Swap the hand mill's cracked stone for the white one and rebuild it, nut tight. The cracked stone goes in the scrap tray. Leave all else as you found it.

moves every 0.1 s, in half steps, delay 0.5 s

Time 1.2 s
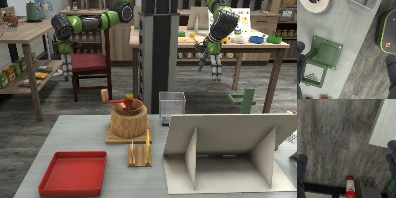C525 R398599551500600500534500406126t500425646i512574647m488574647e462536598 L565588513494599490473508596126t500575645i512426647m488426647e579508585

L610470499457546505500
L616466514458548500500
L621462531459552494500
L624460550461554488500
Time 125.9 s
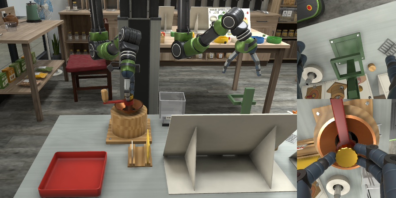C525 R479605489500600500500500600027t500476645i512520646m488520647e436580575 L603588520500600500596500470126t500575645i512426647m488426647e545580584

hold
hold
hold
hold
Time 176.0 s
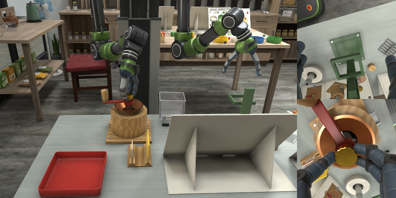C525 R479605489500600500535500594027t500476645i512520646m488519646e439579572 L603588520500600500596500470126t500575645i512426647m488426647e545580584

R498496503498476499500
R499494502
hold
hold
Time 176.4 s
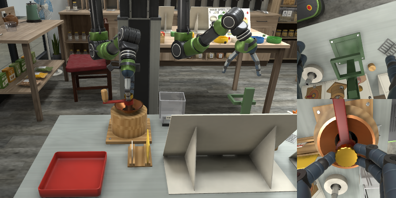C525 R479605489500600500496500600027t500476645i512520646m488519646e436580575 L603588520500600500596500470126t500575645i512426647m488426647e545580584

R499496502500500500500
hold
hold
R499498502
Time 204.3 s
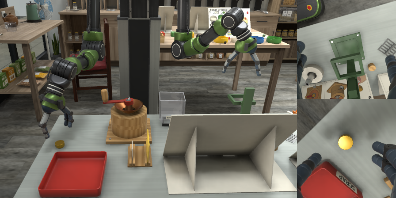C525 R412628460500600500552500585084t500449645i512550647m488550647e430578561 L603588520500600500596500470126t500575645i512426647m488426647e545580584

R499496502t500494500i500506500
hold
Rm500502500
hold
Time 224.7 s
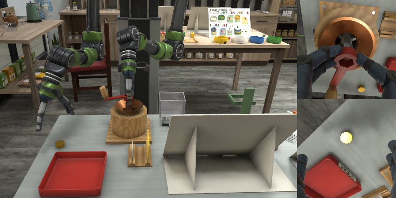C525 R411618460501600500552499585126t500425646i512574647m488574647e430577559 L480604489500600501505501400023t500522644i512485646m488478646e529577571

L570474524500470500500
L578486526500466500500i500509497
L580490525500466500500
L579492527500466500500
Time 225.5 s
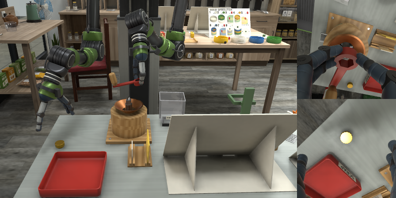C525 R411618460501600500552499585126t500425646i512574647m488574647e430577559 L492589493499600500526500403022t500522644i512485645m488479646e530578570

L585498530500464500500
L583500529501464498500
L581504528500464500500
L580508525500466500500
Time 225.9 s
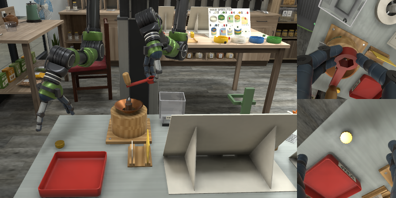C525 R411618460501600500552499585126t500425646i512574647m488574647e430577559 L506588498500600500545500411022t500521644i512485645m488478646e535579575

L580512525500466500500
L580514525501466498500
L580516525501466498500
L582518524500468500500
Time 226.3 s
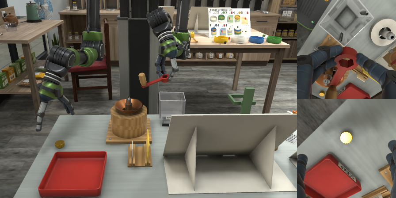C525 R411618460501600500552499585126t500425646i512574647m488574647e430577559 L520589502500600500563500422022t500521644i512485645m488478646e539580581

L583520522500468500500
L580522523498468499500
L577524523498466499500
L574528524498466499500
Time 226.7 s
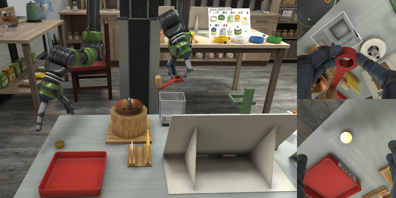C525 R411618460501600500552499585126t500425646i512574647m488574647e430577559 L534591506499600500577501437022t500521644i512485645m488478646e542580587

L574532524501466498500
L569540521501466498500
L561548518501466498500
L546560514498468499500
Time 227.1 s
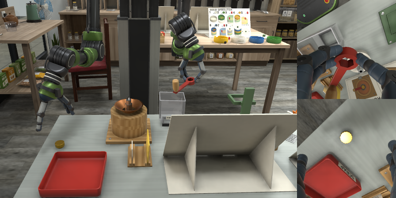C525 R411618460501600500552499585126t500425646i512574647m488574647e430577559 L547595510499600500588501453022t500521644i512485645m488478646e543580592

L532570510498470499500
L517576506498476499500
L507580504500482500500
L501582503500488500500
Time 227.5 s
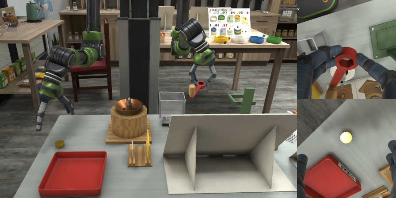C525 R411618460500600500552499585126t500425646i512574647m488574647e430577559 L560601513499600501596501471022t500521644i512485645m488478646e542580597

L499582502498490499500
L499576502
L500566500498496499500
L500550500
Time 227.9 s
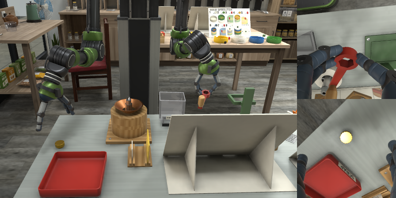C525 R411618460500600500552500585126t500425646i512574647m488574647e430577559 L565613515499600500599501488022t500521644i512485645m488478646e542579600

L499534502
L499518502
hold
L501502503
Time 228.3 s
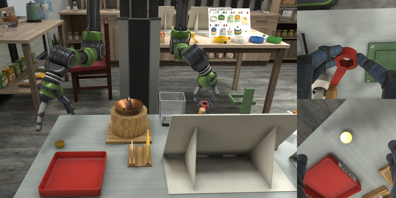C525 R411618460500600500552500585126t500425646i512574647m488574647e430577559 L565627514500600500600500493022t500521644i512485645m488478646e542579601

hold
hold
hold
L499500502
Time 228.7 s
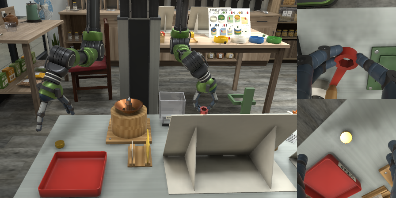C525 R411618460500600500552500585126t500425646i512574647m488574647e430577559 L565633514500600500600500494022t500521644i512485645m488478646e542579602

L499504502
L499508502
L500510500
L500512500
L500512500
L501512503
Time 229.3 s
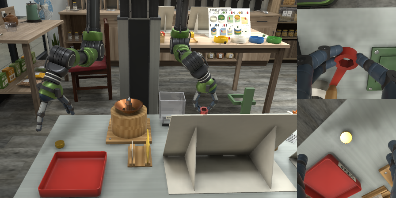C525 R411618460500600500552500585126t500425646i512574647m488574647e430577559 L565633515500600500600500494022t500521644i512485645m488478646e542579602

L499512502
L501514503
L501514503
L501514503
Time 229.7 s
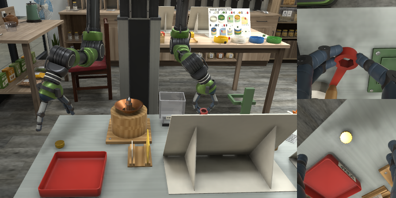C525 R411618460500600500552500585126t500425646i512574647m488574647e430577559 L565635514500600500600500494022t500521644i512485645m488478646e542579602

L502512501
L501512503
L499512502
L499512502
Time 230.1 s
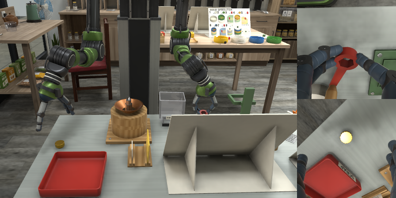C525 R411618460500600500552500585126t500425646i512574647m488574647e430577559 L565637514500600500600500494022t500521644i512485645m488478646e542579602

L499512502
L499512502
L499514502
L499514502
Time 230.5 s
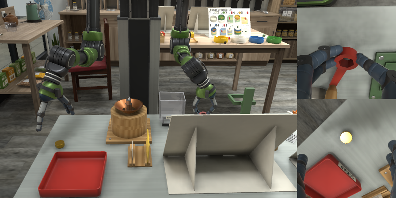C525 R411618460500600500552500585126t500425646i512574647m488574647e430577559 L565640514500600500600500494022t500521644i512485645m488478646e542579602

L502514501
L502514501
L502516501
L500512500
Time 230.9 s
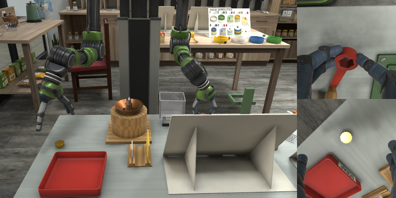C525 R411618460500600500552500585126t500425646i512574647m488574647e430577559 L565642514500600500600500494022t500521644i512485645m488478645e542579601

L500508500
L499500502
hold
hold
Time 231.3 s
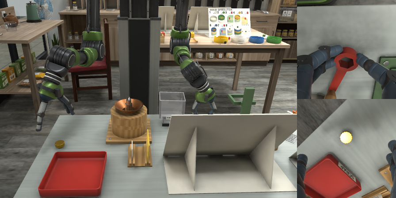C525 R411618460500600500552500585126t500425646i512574647m488574647e430577559 L565645514500600500600500494022t500521644i512486646m488479645e542579601

hold
hold
hold
Lt500481493i500508497m500525490
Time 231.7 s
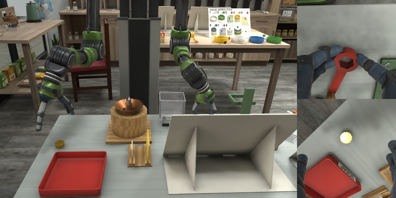C525 R411618460500600500552500585126t500425646i512574647m488574647e430577559 L565646514500600500600500494022t500521643i512486646m488478645e542579601

Lt500492498i500503499m500511497
Lt500501500i500499500m500499500
L499498502t500502500i500498500m500498500
Lt500503500i500497500m500497500
L500498500t500503500i500496500m500497500
hold
Lm500500499
Lt500502500i500491500m500499500
Lt500506501i500487501m500494501
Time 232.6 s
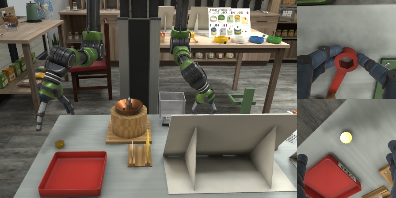C525 R411618460500600500552500585126t500425646i512574647m488574647e430577559 L565646515500600500600500494026t500524644i512484646m488476645e542579601

L501496503t500503502i500491501m500497502
L501488503t500508501i500489500m500492501
L501480503i500493500m500494501
L499464502
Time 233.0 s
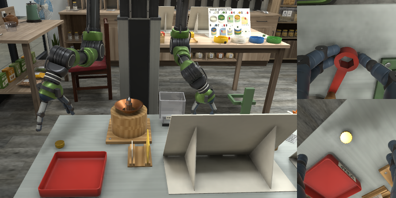C525 R411618460500600500552499585126t500425646i512574647m488574647e430577559 L565646514500600500600500494032t500526644i512481646m488474645e542579601

L499450502t500503500m500497500
L500438500
L502432501
L502448501
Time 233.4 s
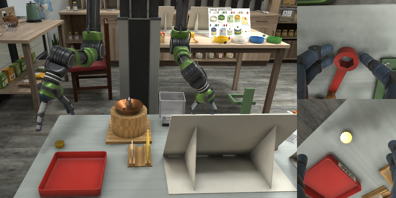C525 R411618460500600500552500585126t500425646i512574647m488574647e430577559 L565645514500600500600500494044t500531645i512470647m488470646e542579601

L500470500
hold
L500496500
hold
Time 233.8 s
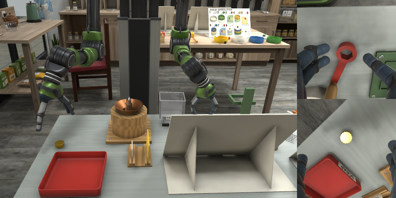C525 R411618460500600500552499585126t500425646i512574647m488574647e430577559 L565638514500600500600500494055t500536645i512465646m488465647e542579602

hold
L502484501
L502466501
L503442502
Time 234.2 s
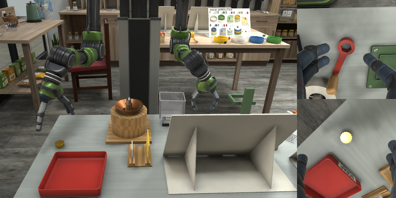C525 R411618460500600500552499585126t500425646i512574647m488574647e430577559 L565631514500600500600500494055t500537645i512465646m488464646e542579602

L505424503
L508412502
L511410505
L522410506
L532414510
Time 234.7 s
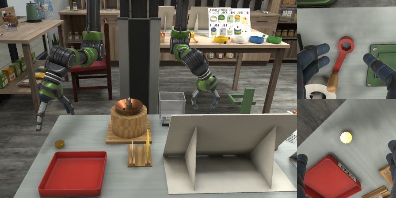C525 R411618460500600500552500585126t500425646i512574647m488574647e430577559 L565629514500600500600500494055t500537645i512465646m488464646e542579601

L546422514
L558430516
L570440519
L575448522
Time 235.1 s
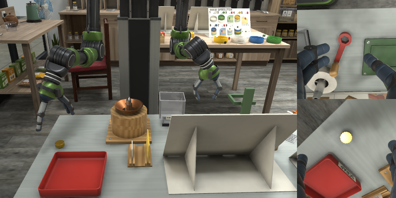C525 R411618460500600500552500585126t500425646i512574647m488574647e430577559 L566615514500600500600500494055t500537645i512465646m488464646e541579599

L579456524
L582462526
L586470529
L586474529
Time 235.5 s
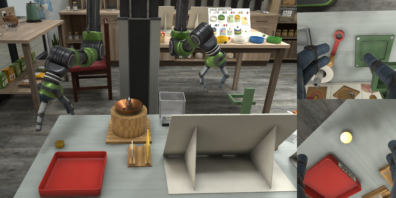C525 R411618460500600500552499585126t500425646i512574647m488574647e430577559 L573602516500600500600500494055t500537645i512465646m488464646e541580595

L579482527
L567488524
L551492519
L536496515
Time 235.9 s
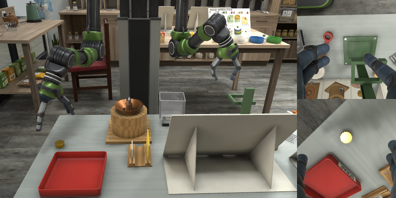C525 R411618460500600500552499585126t500425646i512574647m488574647e430577559 L586594520499600500600501494055t500537645i512465646m488464646e541580591

L521498508
hold
L503498502
hold
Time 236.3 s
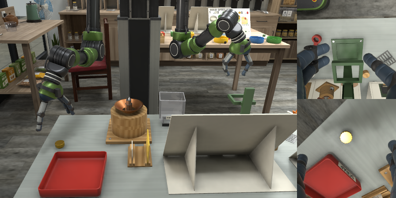C525 R411618460500600500552500585126t500425646i512574647m488574647e430577559 L600590524499600500600501494055t500537645i512465646m488464646e543580587

hold
hold
hold
L497498501
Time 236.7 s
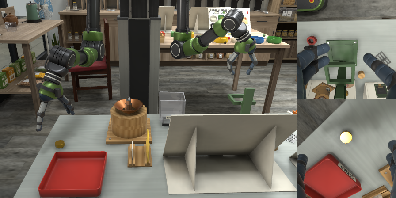C525 R411618460500600500552500585126t500425646i512574647m488574647e430577559 L604590525500600500600500494055t500537645i512465646m488464646e544580586

hold
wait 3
Rt500496498i500504498m500504498
Rt500486492i500514492m500514492
Rt500478485i500523486m500523486
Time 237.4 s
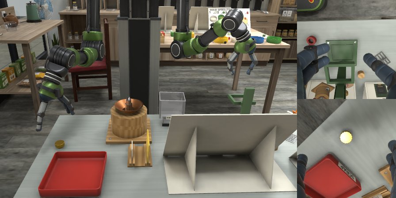C525 R411618460500600500552500585126t500425646i512574647m488574647e430577559 L604590525500600500600500494055t500537645i512465646m488464646e544580586

Rt500477483i500524484m500524484
hold
Rt500492493
Ri500503497
hold
R501496503t500498498i500499500m500499500
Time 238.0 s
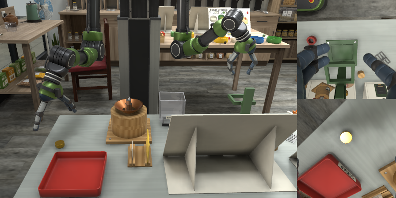C525 R411618460500600500552500585126t500409636i512590638m488590638e430577559 L604590525500600500600500494055t500537645i512465646m488464646e544580586

R510488506m500499500
R522476511t500501500i500497502m500497502
R538460518t500499500
R553446525500498500500t500502501i500497502m500497502
R561440530t500503503
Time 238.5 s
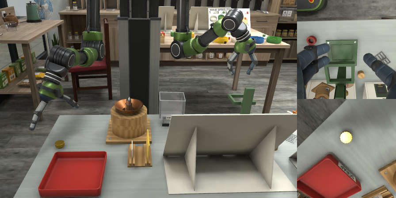C525 R411618460500600500552500585126t500400629i512602629m488602629e430577559 L604590525500600500600500494055t500537645i512465646m488464646e544580586

R567440532500498500500t500502501i500496502m500496502
R569446533500498500500t500501500i500498501m500498501
R573450535t500504503i500496503m500496503
R578458538501498498500t500501500i500499500m500499500
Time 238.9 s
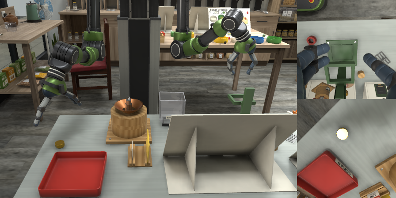C525 R415614462500600500552500585126t500401630i512599631m488599631e430578560 L604590525500600500600500494055t500537645i512465646m488464646e544580586

R582466538501498498500t500503502i500496502m500496502
R586476540501496498500i500498501m500498501
R587482538t500502501
R586488540500496500500t500507504i500495503m500495503
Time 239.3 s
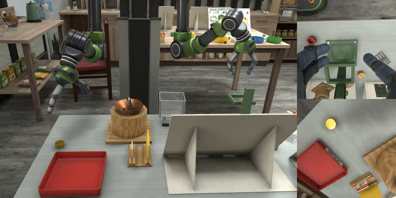C525 R427604467500600499551501586126t500403631i512595633m488595633e433578563 L604590525500600500600500494055t500537645i512465646m488464646e544580586

R586488540t500505504i500495503m500495504
R587490541500496500500i500495504
R588490540t500502502i500496503m500496503
R589492538t500501501i500499501m500499501
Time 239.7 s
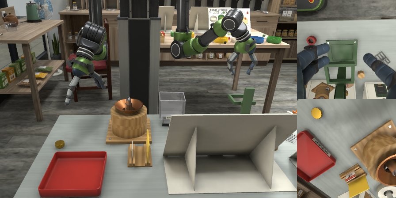C525 R441598473500600500550500587126t500406633i512592635m488592635e435579565 L604590525500600500600500494055t500537645i512465646m488464646e544580586

R588496537501498498500t500504502i500498501m500496502
R581508535t500503502i500497502m500497502
R574524533i500498501
R558538528t500506503i500495502m500495502
